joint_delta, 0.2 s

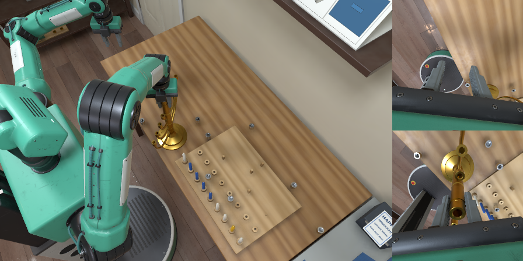R joints 155 -13 -139 102 -10 51 171, 455 77 266, -1 -1 -100, 84 -55 0, 25. L joints 91 80 -68 115 101 -111 90, 445 450 284, 0 0 -100, 80 -60 0, 44. Torso joints 630. Base. Camera 226 -487 1146, 26 40 -88, 81 -58 -3

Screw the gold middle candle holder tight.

R500500500498500503500512 B500500500
